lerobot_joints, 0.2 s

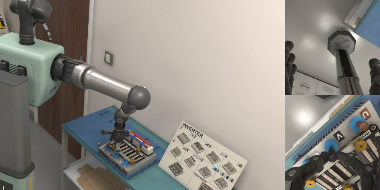R joints 71 107 -118 132 -44 -22 74, 211 -436 113, 8 5 -100, 88 47 10, 8, tips 0 -14 143, 23 78 145, 0 12 145, -23 81 144. L joints 150 37 -119 113 -84 46 -114, 438 209 547, 0 0 -100, 0 -100 0, 126, tips 0 76 145, 23 -74 147, 0 -74 147, -23 -74 147. Torso joints 921. Base. Camera -1084 -878 1239, 84 22 -49, 33 -93 14
{"right_j1.pos": 71.5, "right_j2.pos": 106.8, "right_j3.pos": -117.9, "right_j4.pos": 131.7, "right_j5.pos": -43.7, "right_j6.pos": -22.5, "right_j7.pos": 74.1, "right_grip.pos": 6, "right_thumb_x.pos": 0.0, "right_thumb_y.pos": -14.0, "right_thumb_z.pos": 143.3, "right_index_x.pos": 23.0, "right_index_y.pos": 77.7, "right_index_z.pos": 145.5, "right_middle_x.pos": 0.0, "right_middle_y.pos": 11.9, "right_middle_z.pos": 145.0, "right_ring_x.pos": -23.0, "right_ring_y.pos": 81.1, "right_ring_z.pos": 144.1, "left_j1.pos": 149.9, "left_j2.pos": 37.1, "left_j3.pos": -119.1, "left_j4.pos": 112.7, "left_j5.pos": -84.2, "left_j6.pos": 45.9, "left_j7.pos": -114.4, "left_grip.pos": 100, "left_thumb_x.pos": 0.0, "left_thumb_y.pos": 75.7, "left_thumb_z.pos": 144.9, "left_index_x.pos": 23.0, "left_index_y.pos": -74.1, "left_index_z.pos": 146.5, "left_middle_x.pos": 0.0, "left_middle_y.pos": -74.1, "left_middle_z.pos": 146.5, "left_ring_x.pos": -23.0, "left_ring_y.pos": -74.1, "left_ring_z.pos": 146.5, "t1.pos": 920.7, "forward.pos": 0.0, "left.pos": 0.0, "turn_left.pos": 0.0}

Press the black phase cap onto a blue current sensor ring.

{"right_j1.pos": 71.1, "right_j2.pos": 106.0, "right_j3.pos": -118.8, "right_j4.pos": 131.0, "right_j5.pos": -42.3, "right_j6.pos": -22.7, "right_j7.pos": 73.6, "right_grip.pos": 0, "right_thumb_x.pos": 0.0, "right_thumb_y.pos": 8.4, "right_thumb_z.pos": 131.8, "right_index_x.pos": 23.0, "right_index_y.pos": 78.3, "right_index_z.pos": 145.2, "right_middle_x.pos": 0.0, "right_middle_y.pos": -22.0, "right_middle_z.pos": 124.9, "right_ring_x.pos": -23.0, "right_ring_y.pos": 80.8, "right_ring_z.pos": 144.3, "left_j1.pos": 149.9, "left_j2.pos": 37.2, "left_j3.pos": -119.0, "left_j4.pos": 112.8, "left_j5.pos": -84.2, "left_j6.pos": 45.9, "left_j7.pos": -114.3, "left_grip.pos": 100, "left_thumb_x.pos": 0.0, "left_thumb_y.pos": 75.7, "left_thumb_z.pos": 144.9, "left_index_x.pos": 23.0, "left_index_y.pos": -74.1, "left_index_z.pos": 146.5, "left_middle_x.pos": 0.0, "left_middle_y.pos": -74.1, "left_middle_z.pos": 146.5, "left_ring_x.pos": -23.0, "left_ring_y.pos": -74.1, "left_ring_z.pos": 146.5, "t1.pos": 920.7, "forward.pos": 0.0, "left.pos": 0.0, "turn_left.pos": 0.0}
